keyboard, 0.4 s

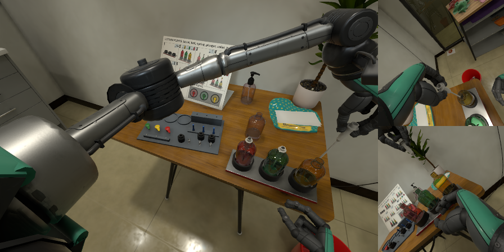R 236 487 159, -51 14 85, 86 0 51, 15, tips 15 32 124, 23 61 125, 6 62 125, -10 40 66, -22 39 60. L 340 286 259, 0 100 -1, -96 0 26, 5, tips 15 -36 124, 24 -58 125, 7 -54 125, -10 -41 61, -22 -40 55. Base. Head 27 39. Camera 1304, -4 71 71, 100 5 0

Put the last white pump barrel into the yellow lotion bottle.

L> a1 f8 x5
